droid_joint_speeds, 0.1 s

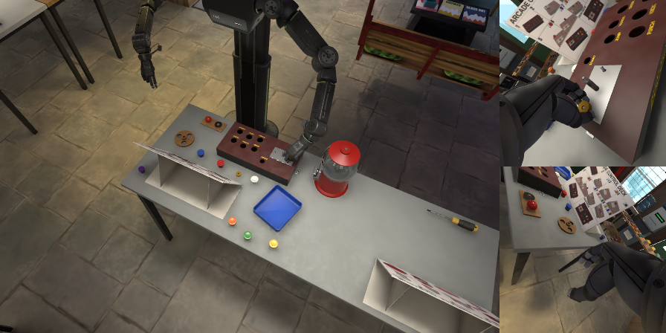R joints -12 63 -12 115 66 -45 -18, 396 -298 953, 0 0 -100, 76 65 0, 50, tips 13 8 104, 20 71 106, 5 71 105, -8 34 56, -18 33 50. L joints 13 64 -36 61 117 -42 -74, 436 505 874, -1 1 -100, -83 55 1, 17, tips 16 -26 104, 20 -54 105, 5 -56 105, -8 -33 49, -18 -33 45. Torso joints 880. Base. Camera 1252 720 2090, -47 -25 -84, -48 88 0

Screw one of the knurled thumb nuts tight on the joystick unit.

[-0.02, 0.01, 0.01, 0.01, 0.00, 0.01, 0.01, 0.38, 0.000, 0.000, 0.000, 0.000, 0.000, 0.000, 0.000, 0.000, 0.000, 0.000, 0.000, 0.000, 0.000, 0.000, 0.000, 0.15, -0.10, 0.02, -0.22, -0.12, -0.30, -0.25, 0.98, 0.000, 0.000, 0.000, 0.000, 0.000, 0.000, 0.000, 0.000, 0.000, 0.000, 0.000, 0.000, -0.004, -0.010, -0.012, 0.000, 0.000, 0.000, 0.00]
